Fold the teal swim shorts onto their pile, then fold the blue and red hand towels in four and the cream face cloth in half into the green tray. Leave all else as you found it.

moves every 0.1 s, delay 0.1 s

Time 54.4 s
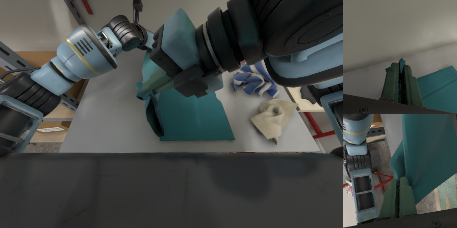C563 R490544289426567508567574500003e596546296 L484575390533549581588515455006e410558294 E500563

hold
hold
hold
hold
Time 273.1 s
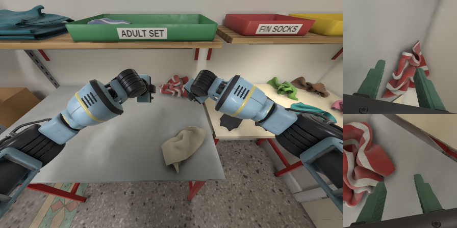C546 R530592378499576566573546449040e588560291 L477583372513567573500426567045e411567287 E500546

R498504514499490487500
R498504514500491488500
R498503513500491489500
R499503513499492489500
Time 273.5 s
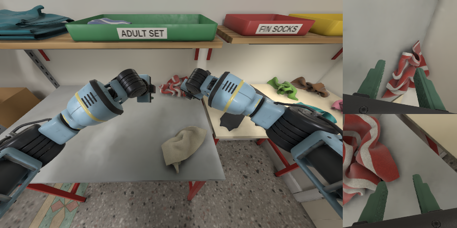C546 R529595384504576565587529460040e581556294 L477583372513567573500426567045e411567287 E500546

R499503512499493490500
R498502510500494492500
R499501506500496495500
hold
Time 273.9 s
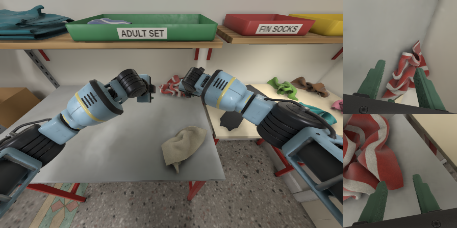C546 R529596389508576565594515470040e574554295 L477583372513567573500426567045e411567287 E500546

hold
hold
R501504502
R502507504
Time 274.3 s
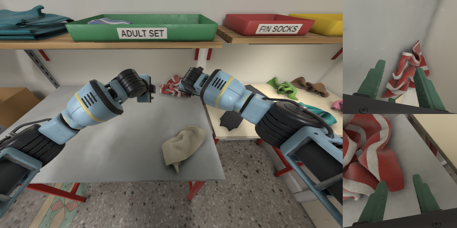C546 R529596390509576565595514471040e573554296 L477583372513567573500426567045e411567287 E500546

R502509505
R502510505
R502510505
R502508504
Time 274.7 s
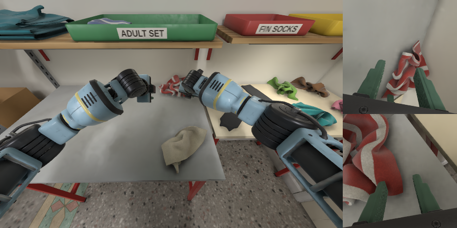C546 R530600392509576565595514471040e571556295 L477583372513567573500426567045e411567287 E500546

hold
R500502500
hold
hold
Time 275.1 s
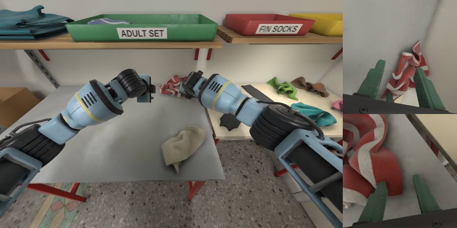C546 R530602393509576565595514471040e570556295 L477583372513567573500426567045e411567287 E500546

hold
hold
R500501500
R500502500
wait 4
R500503500
R500504500
R500505500
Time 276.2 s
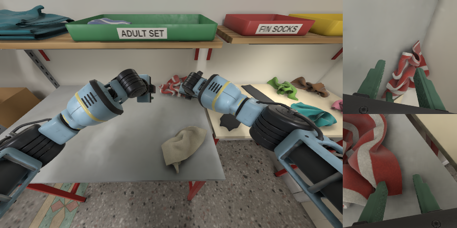C546 R530602393509576565595514471040e570557295 L477583373513567573500426567045e411567287 E500546

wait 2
R499505501499500501495
R498504501499500501490
R496504501
R495504502500500501494
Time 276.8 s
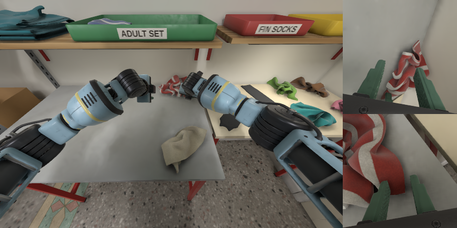C546 R530603393509576565595513471031e570557296 L477583373513567574500426567045e411568287 E500546

R494504502
R495503502500499501492
R494503502
R496503501500500501496
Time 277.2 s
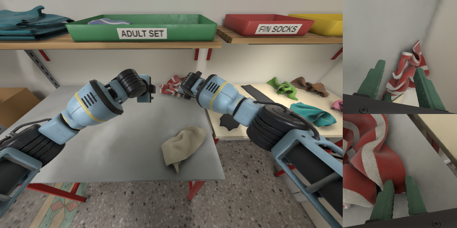C546 R529603393509576565595513471018e568557296 L477583373513567573500426567045e411567287 E500546

R496503501
R497503501500500501496
R497503501
R498503501499500500496
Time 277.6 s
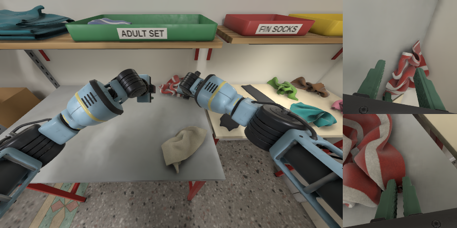C546 R527603394508576565595514471010e567557296 L477583373513567573500426567045e411567287 E500546

R498503501
R497503501
R497503501
R497503501
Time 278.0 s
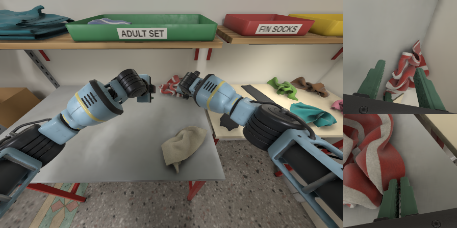C546 R527603394509576565595514471005e565556296 L477583373513567573500426567045e411567287 E500546

hold
hold
hold
R499496496501498500500 L497496494501500500500
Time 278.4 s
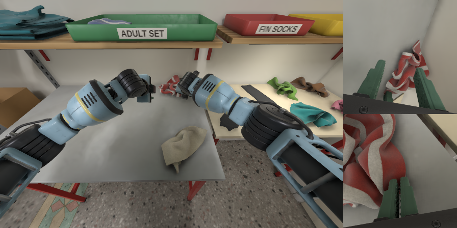C546 R526603394509576565595514471005e564556296 L477583373513567573500426567045e411567287 E500546

R497488492503497499500e518494501 L493491488502500500500
R497483488503497499500 L490487485503500500500e483496494
R497480486504496499500 L490486484503501499500
R497480483504493497500 L490485484504501499500
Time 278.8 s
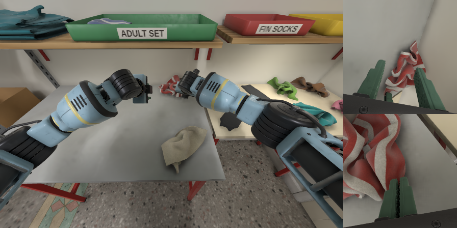C546 R525597390507573568596514476003e571555296 L474579367513564576500424564045e406567285 E500546

R496481481505490496500 L490485484504501499500
R495481478505489496500 L490484484505502499500
R494482476505489496500 L489484484506502499500
R493483475505489497500 L489484484505502498500
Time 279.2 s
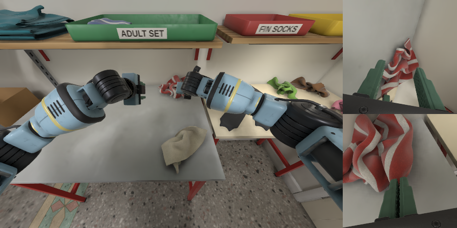C546 R523589381500567574599510491003e582552294 L470572360516558580500419559045e398566281 E500546

R493484475505489497500 L490485484505502498500
R494486475504490497500 L490486484505502499500
R493487476504491497500 L490487485504502499500
R493488477504491497500 L491488486504502499500
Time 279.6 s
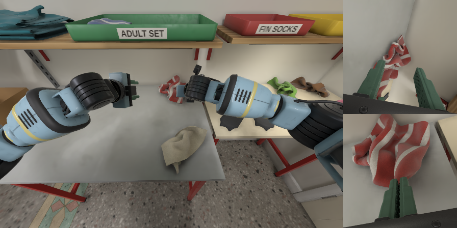C546 R520582370491562578600505507003e591550292 L465566353520552583500415553045e390566276 E500546

R493490478503492498500 L492490487504502499500
R494492480503493498500 L493491488503502499500
R495493483503493498500 L494492490503502499500
R497496490 L497496494
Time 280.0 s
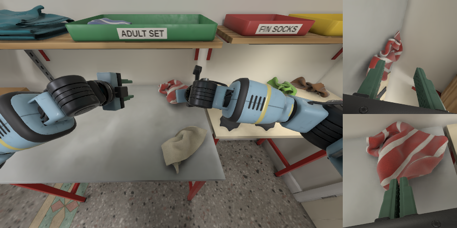C546 R517578361484558580598501519003e597549291 L462561347523547585500412548045e384565271 E500546

hold
R500501500
hold
hold
hold
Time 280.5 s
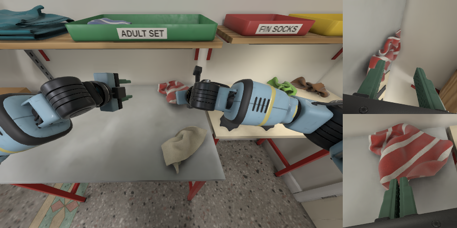C546 R516577359483557580598500521003e598549290 L461561346524546586500412547045e383565270 E500546

hold
B500502500
B500505500
B499509500
B499514500
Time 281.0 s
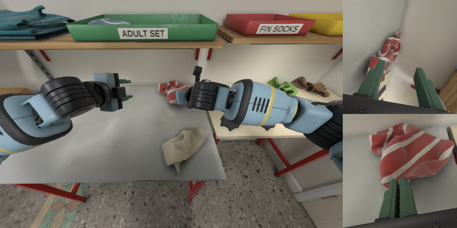C546 R516577359483557580598500521003e598549290 L461561346524546586500412547045e383565270 E500546

B498519500
B498524501
B497527501
B497530500
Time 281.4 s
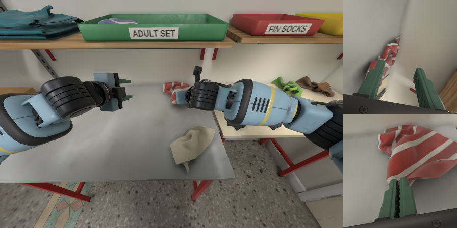C546 R516577359483557580598500521003e599549290 L461561346524546586500412547045e384565270 E500546

B497533500
B497535500
B496536501
B496537501
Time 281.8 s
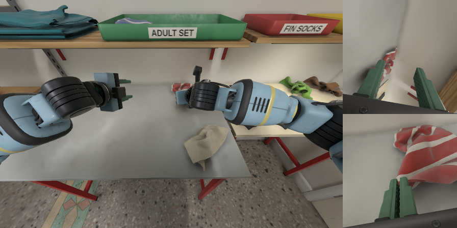C546 R516577359483557580598500521003e600549290 L461561346524546586500412547045e385565270 E500546

B497537500
B497536500
B497535500
B497533501
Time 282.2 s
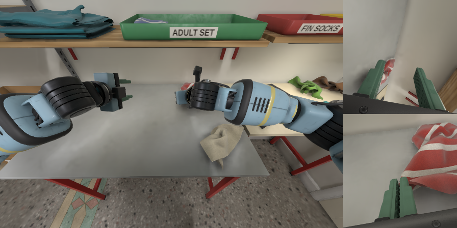C546 R516577359483557580598500521003e600549290 L461561346524546586500412547045e385565270 E500546

B497530501
B497526500
B498523500
B498519500
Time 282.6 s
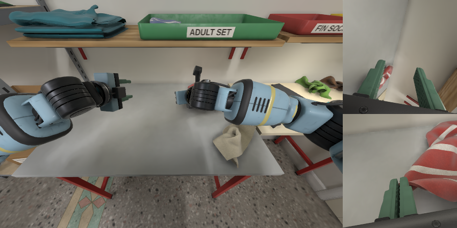C546 R516577359483557580598500521003e599549290 L461561346524546586500412547045e384565270 E500546

R500500500 B498514500
B499509500
B500505500
hold
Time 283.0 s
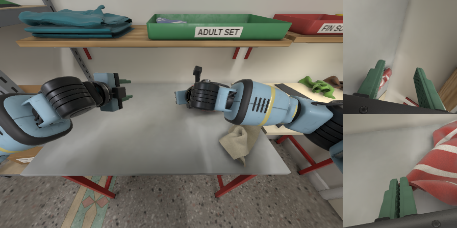C546 R516577359483557580598500521003e598549290 L461561346524546586500412547045e383565270 E500546

hold
hold
hold
hold
hold
